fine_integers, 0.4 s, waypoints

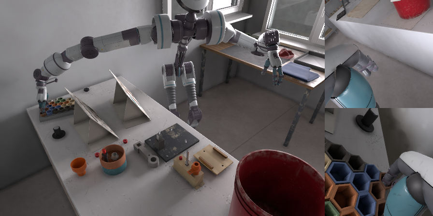R 95 -1098 49, -1 -18 -98, 100 -3 0, 47, tips 21 13 153, 22 104 155, 9 56 78. L 490 436 317, 0 0 -100, -100 0 0, 119, tips 21 14 152, 30 -130 154, 6 -130 154. Base. Camera 1618 -494 1028, -79 15 -59, 21 98 -2
9493,-109801,4948,21611,20927,-1984,4660,2129,1317,15329,2182,10426,15462,888,5607,7820,48973,43636,31723,22210,-22214,-1,11900,2137,1352,15193,2990,-12959,15360,576,-13011,15448,0,0,0

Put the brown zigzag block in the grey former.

9499,-109756,4743,21598,20917,-1998,4814,2172,1253,15328,2171,10481,15510,890,5610,7811,48962,43673,31718,22206,-22216,-1,11900,2136,1352,15193,2990,-12959,15360,574,-13011,15448,6,8,5
